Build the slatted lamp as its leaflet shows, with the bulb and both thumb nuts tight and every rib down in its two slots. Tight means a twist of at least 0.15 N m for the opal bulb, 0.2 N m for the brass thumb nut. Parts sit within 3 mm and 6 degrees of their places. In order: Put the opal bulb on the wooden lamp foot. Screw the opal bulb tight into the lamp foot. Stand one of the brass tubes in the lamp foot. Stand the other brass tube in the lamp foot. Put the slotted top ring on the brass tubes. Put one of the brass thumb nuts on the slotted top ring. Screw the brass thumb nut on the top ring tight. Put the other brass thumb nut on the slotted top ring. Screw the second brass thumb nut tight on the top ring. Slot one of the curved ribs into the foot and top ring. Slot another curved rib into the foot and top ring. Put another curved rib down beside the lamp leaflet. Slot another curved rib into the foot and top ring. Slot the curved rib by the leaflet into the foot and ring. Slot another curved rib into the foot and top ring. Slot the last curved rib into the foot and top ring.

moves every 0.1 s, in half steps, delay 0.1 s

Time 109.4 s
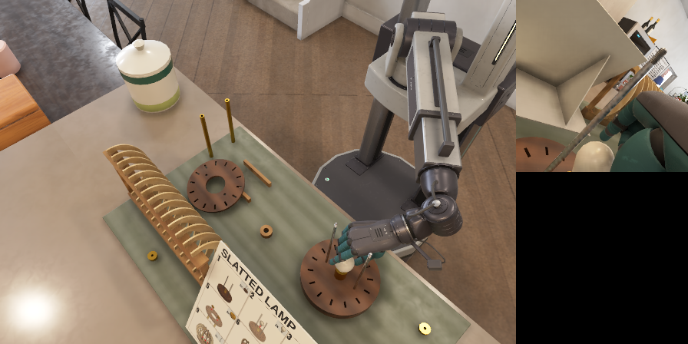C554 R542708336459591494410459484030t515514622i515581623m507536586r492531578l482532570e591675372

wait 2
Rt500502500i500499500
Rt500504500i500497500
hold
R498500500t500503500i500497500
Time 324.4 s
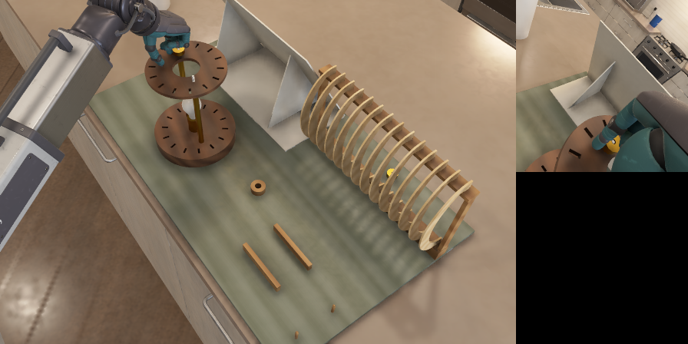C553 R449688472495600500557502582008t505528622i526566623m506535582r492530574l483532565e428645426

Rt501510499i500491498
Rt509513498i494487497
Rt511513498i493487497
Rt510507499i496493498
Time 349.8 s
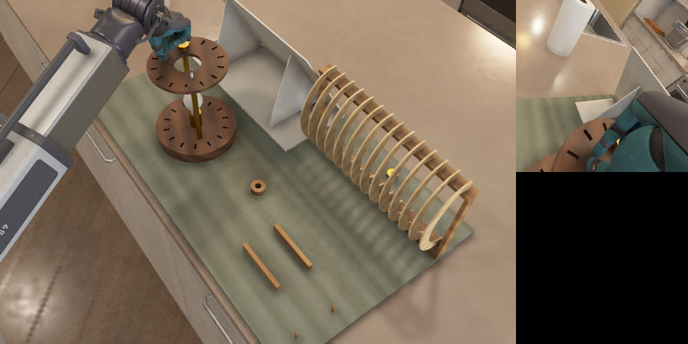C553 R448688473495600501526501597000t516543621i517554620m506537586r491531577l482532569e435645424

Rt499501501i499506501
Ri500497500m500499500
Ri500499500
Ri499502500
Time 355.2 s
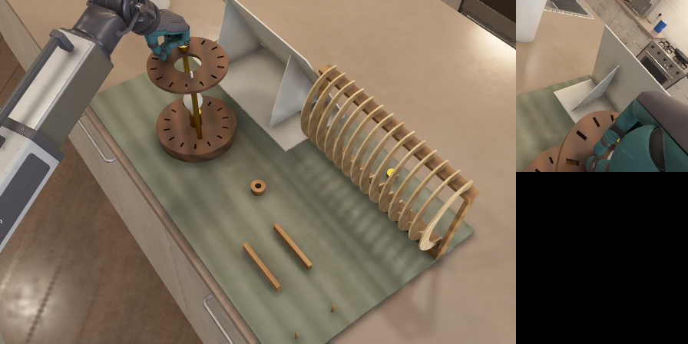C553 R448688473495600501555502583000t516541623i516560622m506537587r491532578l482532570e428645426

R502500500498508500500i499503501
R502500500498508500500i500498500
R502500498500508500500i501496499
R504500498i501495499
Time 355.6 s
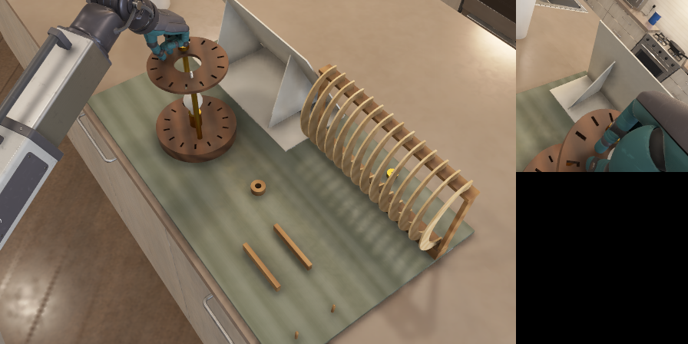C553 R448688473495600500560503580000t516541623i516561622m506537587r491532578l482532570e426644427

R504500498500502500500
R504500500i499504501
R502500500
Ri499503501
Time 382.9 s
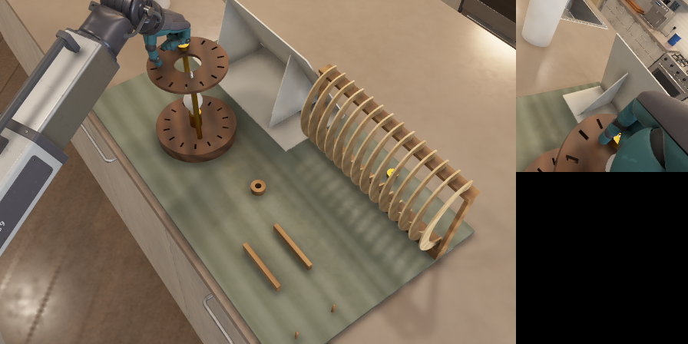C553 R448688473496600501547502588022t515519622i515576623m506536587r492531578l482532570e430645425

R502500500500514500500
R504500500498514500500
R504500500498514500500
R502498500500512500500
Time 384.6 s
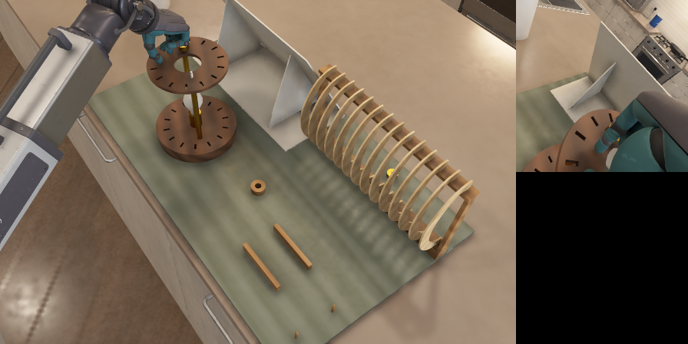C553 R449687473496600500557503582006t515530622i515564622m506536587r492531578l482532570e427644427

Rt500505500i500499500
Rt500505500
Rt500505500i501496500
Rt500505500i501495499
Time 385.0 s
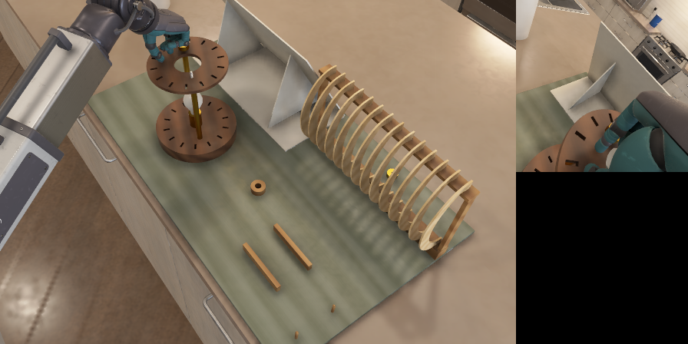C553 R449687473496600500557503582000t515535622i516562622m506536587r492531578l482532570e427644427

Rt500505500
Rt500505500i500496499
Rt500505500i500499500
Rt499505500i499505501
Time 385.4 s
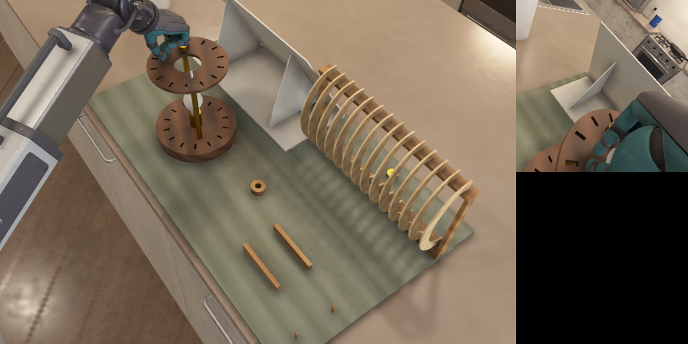C553 R448687473496600500557503582000t516539623i516558621m506537587r492531578l482532570e427644427

Ri499504501
Ri500499500
Ri501496499
Ri501495499
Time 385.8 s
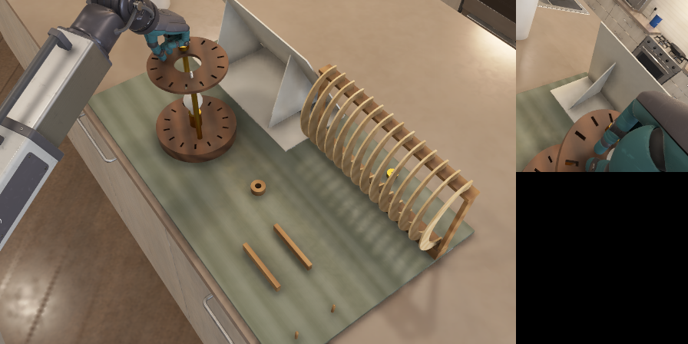C553 R448687473496600500557503582000t515540623i516559622m506537588r492531578l482532570e427644427

hold
Ri500499500
Ri500498500
Ri500497499
Ri501496499
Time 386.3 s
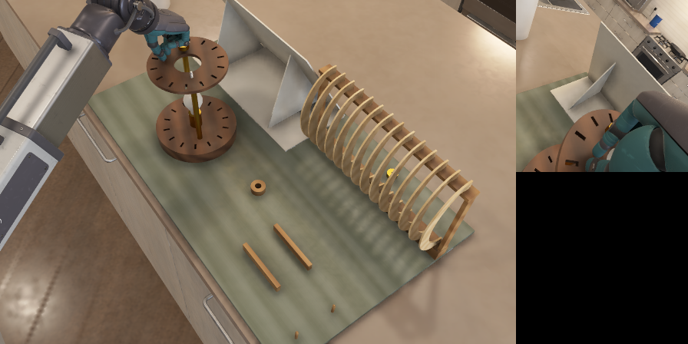C553 R448687473496600500557503582000t515540624i517555621m506537588r492531578l482532570e427644427

Rt501515494i502491497m500499498r500500498l501500499
Rt503529484i504477489m500498496r500499496l501499497
Rt506542471i507465477l501499496
Rt507544468i508463474m501498496r500499496l502499496
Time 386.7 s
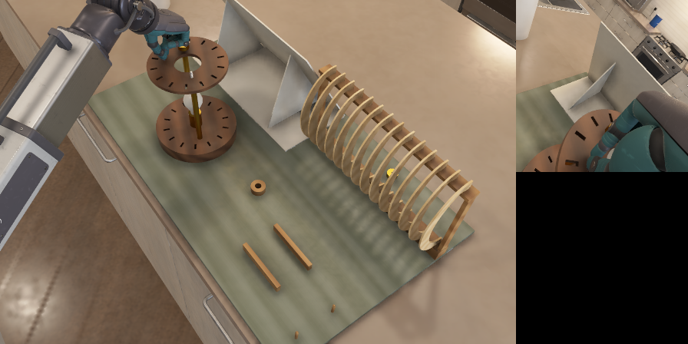C553 R449687473496600500557503582000t515543622i518550619m506537586r492531575l482531567e427644427

Rt508543468m501498496r500499496l502500496
Rt507537476i506471482m501498496r500499496l501500496
Rt504520491i502488495m500498496r500499496
Rt503509496i500498499m500498496r500499496
Rt501502500i499503501m500498498r500501500l500500503
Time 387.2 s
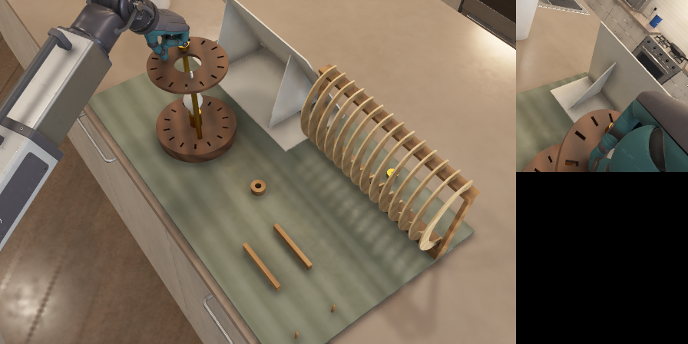C553 R449687473496600500557503582000t514542623i518549619m506538584r492529571l483531562e427644427

Rt501503499m500498499r500501503l499501506
Rt502515494i501491496m500498500r499501504
Rt505531483i505474486m501498498r499500500l500501502
Rt507541473i508465477m501498496r500499496l501500497
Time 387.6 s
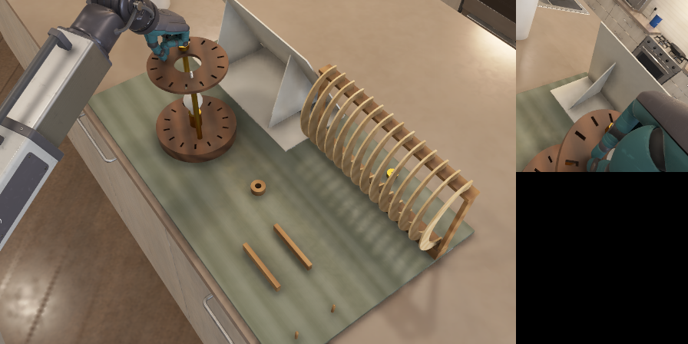C553 R449687473496600500557503582000t514541623i518549619m506537584r491530574l482532567e427644427

Rt509545467i509463472
Rt503520491i502488495m500498496r500499496l501500496
Rt503502500i499506502m500498498r500500499l501500500
Rt503502500m500498500r500501502l500500504
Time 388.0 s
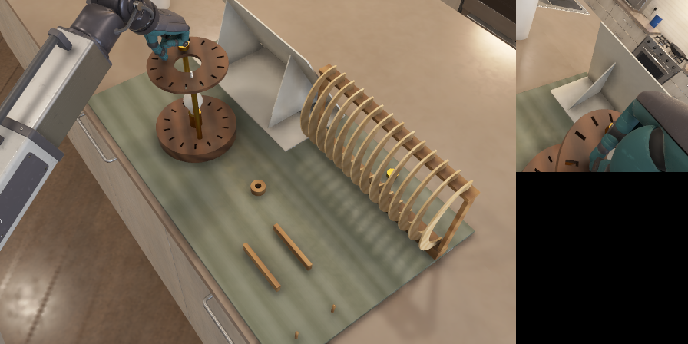C553 R449687473496600500557503582000t513541623i518548619m506537583r492529570l483531562e427644427

Rt502503499m500498501r500501505l500501506
Rt502515494i501491497m500499501
Rt505533482i505472485m501498498r500500499l501500501
Rt504528486i505478489m501498496r500499496l501499497
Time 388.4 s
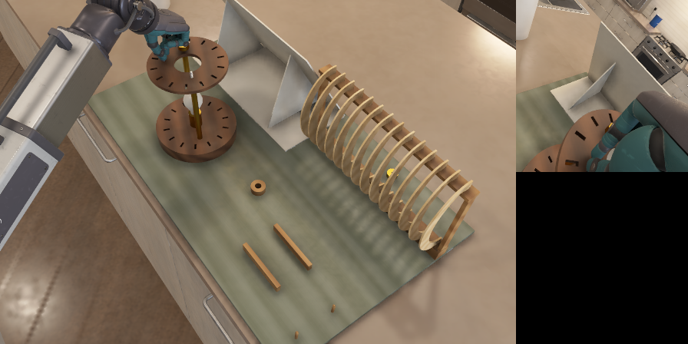C553 R449687473496600500557503582000t515541623i518550619m506536584r492530575l482532567e427644427

Rt500503499i499503501m501498497r500500497l501500498
R502500500500502500500t501503499m500499500r500500501l500500502
R502500500500506500500m500499502r499501503l500501504
R502500500500508500500t504528486i504478489m500499500r499500501l500500503
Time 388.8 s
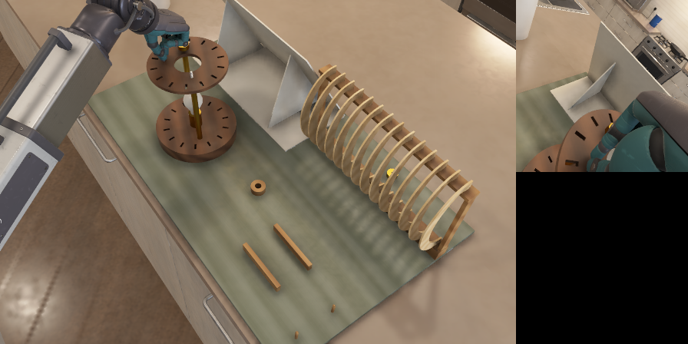C553 R448688473496600500558502581000t515540623i517552620m506536583r492530574l482531566e426644427

R502500498500508502500t505536479i506470482m500498496r500499496l501500498
R504500498500508502500t502520491i502486494r500499496l501500497
R504498498500508500500t501503499i499504501m500498498r500500497l501500499
R502498500500508500500m501499501r500501501l500501503
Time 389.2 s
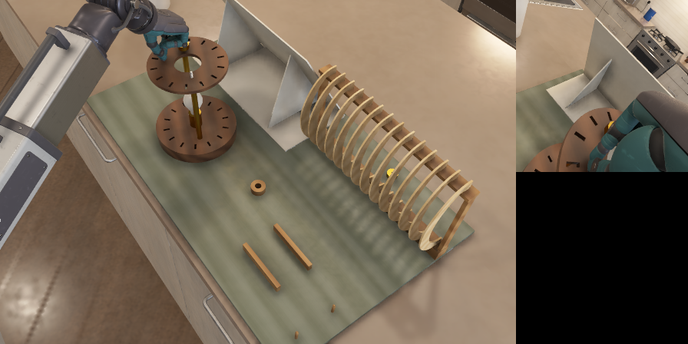C553 R449688473495600500563503578000t514541623i520548619m506536582r492530573l482531565e425644428

R502500500500508500500t501503499m500500502r500501503l500501504
R504500498498508500500t504527487i504479490m500499500r500500501l500501503
R504500498498508500500t506538478i507469481m500498496r500499497l501500498
R502500500500508500500t501515494i501491496m501498496l501499496
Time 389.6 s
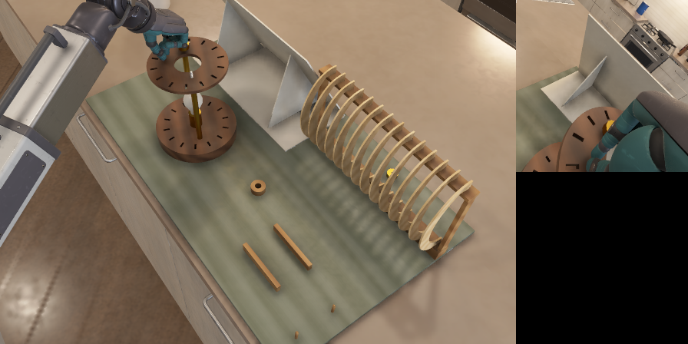C553 R449687473495600500567503574000t515541623i518548619m506536584r492531575l482532568e424644429

R502500500500508500500t500503499i499505501m501499498r500500498l501500499
R502500498500508500500t501503499m500499501r500501502l500500503
R502500498500508500500t509546467i509462472m500498497r500500498l501500500
R502500500500508500500m500498496r500499496l501500496
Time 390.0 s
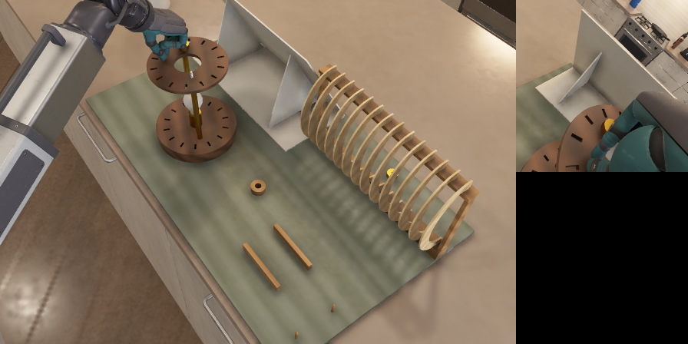C553 R449688473495600500572503569000t515542623i518549619m506536583r492531574l482531566e423644429

R502500500500508500500i509463473l502500496
R502500500500508500500t502502500i499506502m501499496r500499496l501500497
R504498498500508500500t503502500m501498499r499500500l500500502
R504498498498508500500m501499502r499501503l500501505
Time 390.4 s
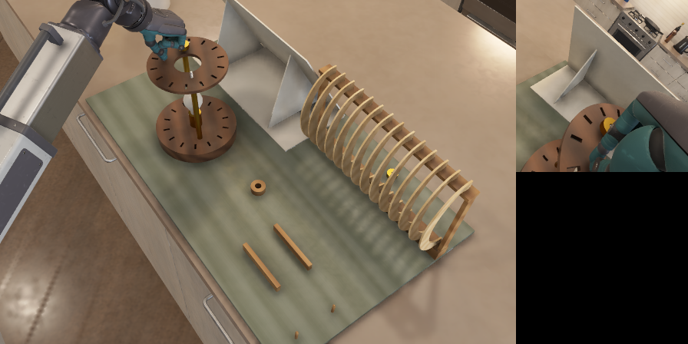C553 R448688473495600501576503565000t513541623i518549619m506536581r492529570l483531562e422644430

R502500498498508500500t507538476i506470481m500499501
R502500500500508500500t509547466i509460471m500498496r500500497l501500499
R502500500500508500500t508545467m500499496r500499496l501500496
R502500500500508500500t503514495i501494498m501499496
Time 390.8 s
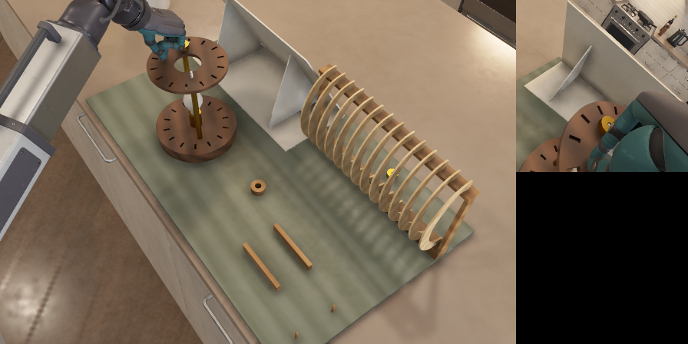C553 R449687473495600500579503561000t512542622i518547618m506536581r491530572l483531564e421644431

R502500500500508500500t503501500i499506502m501498499r500500499l501500502
R502500498500506500500m501498502r500501503l500500505
R502500498500508500500t502503499m500499504r500501505l500501507
R502500498500508500500t503518493i502488495
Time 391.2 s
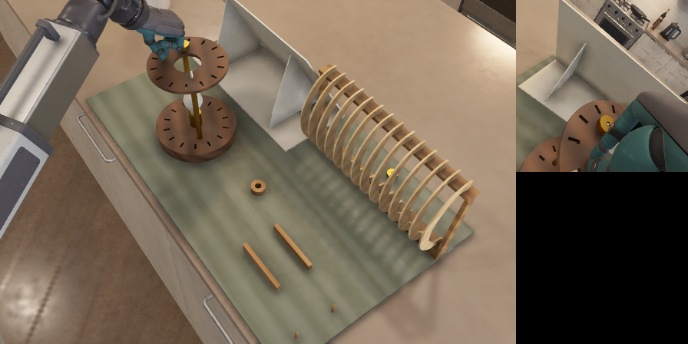C553 R448688473496600501583503556000t515540623i518552620m506536582r492530574l483531566e420644432

Rt505537479i506469482m500499498r500500498l501500500
Rt505533482i505473485m500498496r500499496l501499497
Rt501508497i499498499
Rt502502499i499505501m501498500r500500499l500500501
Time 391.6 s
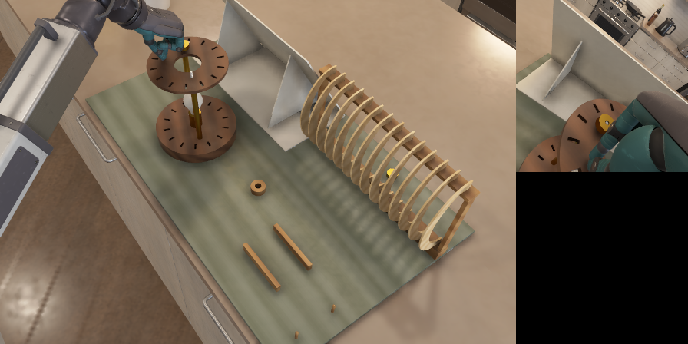C553 R448688473496600501584503554000t513541623i518548619m506536581r492530573l483531564e420644433

Ri499504501m501499501r500501501
Rt501497500i499507502m500500501r500501502
Rt500487500i498516503m500501502r500501503l500501502
Rt500480499i498522503m500501503r499501503l500501502
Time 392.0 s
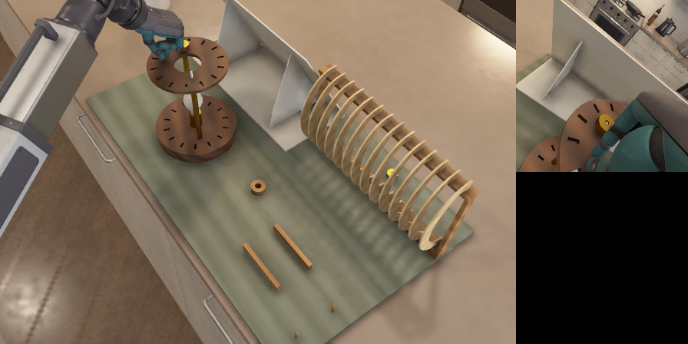C553 R448688473496600501584503554000t516539623i517555621m506535582r492531574l482531566e420644433

Rt499482499i498518501m500501504l500501502
Rt500489499i499510500r500500502l500501502
Rr500500501l500501502
hold
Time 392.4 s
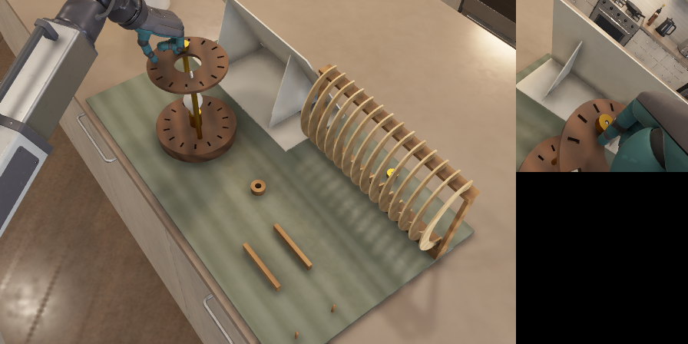C553 R448688473496600501584503554021t515520622i515575623m506537586r491531578l482532568e420644433

Rl500500502
hold
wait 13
R504498500500486500500
R504498500500472500500
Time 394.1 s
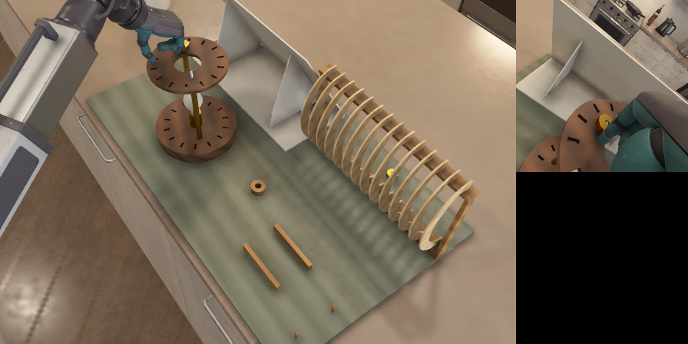C553 R448688473496600501584503555022t515519622i515576623m506537587r491531578l482532570e420644432

R504500500502468502500
R502500500502466502500
R502500498502466500500i500502500
R504500500502466500500
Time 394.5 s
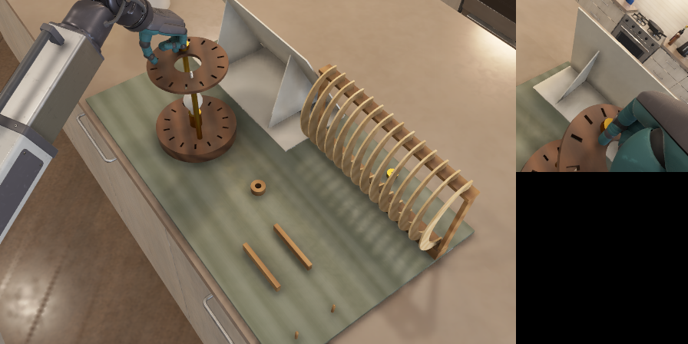C553 R448687473495600500568503573022t515519622i515575623m506537587r491531578l482532570e425644428

R504500498502466500500
R504500498502466500500
R502500498502466502500
R504500500502468502500
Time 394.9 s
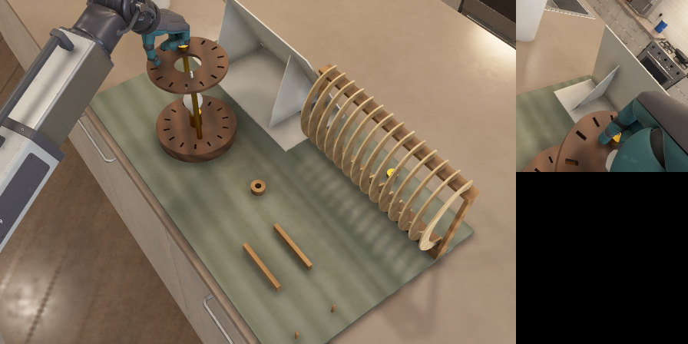C553 R448687473496600500548502588023t515519622i515576623m506537587r491531578l482532570e430645426

R504500500502468500500
R502500500502468500500
R504500498502480502500
hold
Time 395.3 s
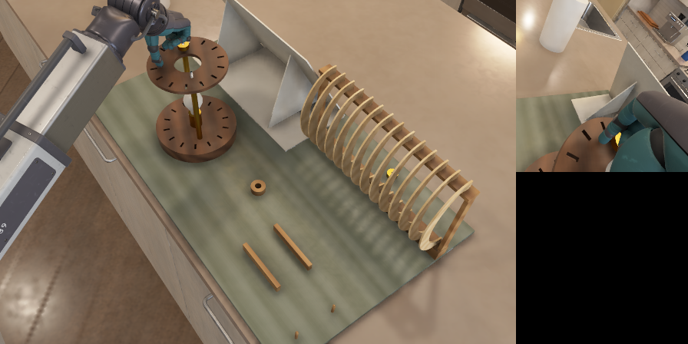C553 R449688473496600500526501597023t515519622i515576623m506537587r491531578l482532570e435645425

hold
R500498500500500500500
R502496500
R502486498
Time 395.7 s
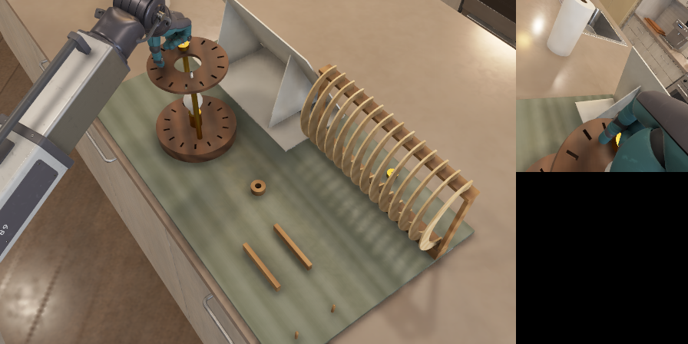C553 R449687473495600500526501597023t515519622i515576623m506537587r491531578l482532570e435645425

R504476498500502500500
R504476500500512500500
R506480504498524498500
R510484506498532496500
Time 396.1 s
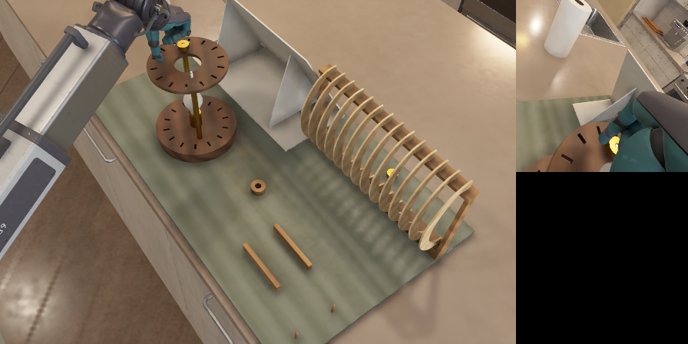C553 R449683473496600500531501595023t515519622i515576623m506537587r491531578l482532570e433641425

R514488510500534496500
R516492512500536496500
R516494514500538496500
R516496514498538496500
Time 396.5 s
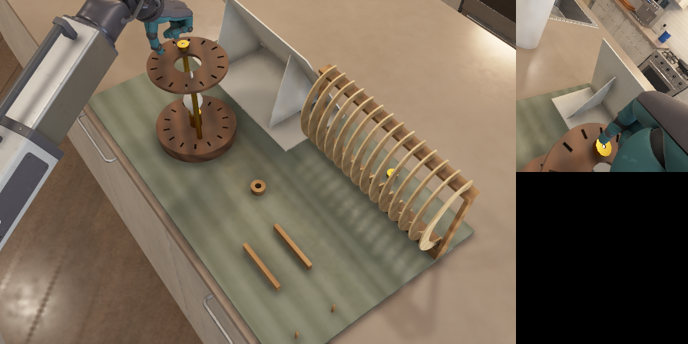C553 R451681476498600500554501584023t515519622i515576623m506537587r491531578l482532570e429639430

R514498514498536498500
R514500512500538498500
R514500510500538498500
R516500510500536500500
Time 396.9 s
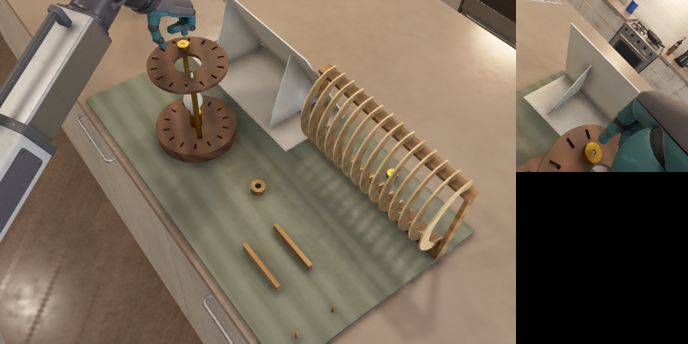C553 R454681479500600500577500563023t515519622i515576623m506537587r491531578l482532570e425639437

R516500510500534500500
R514500508500528500500
R508502506500518500500
R506502502500510498500
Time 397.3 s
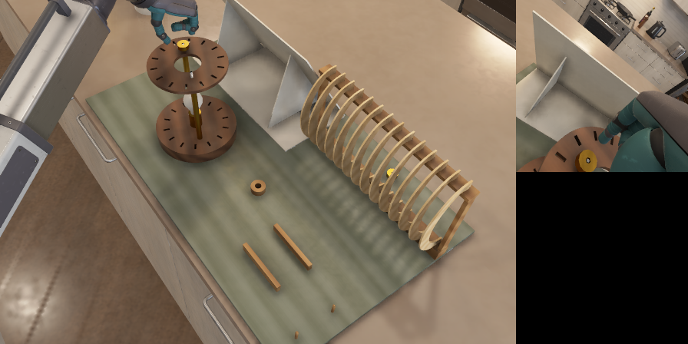C553 R457681480499600500588500547023t515519622i515576623m506537587r491531578l482532570e425638442

R504500500
hold
hold
hold
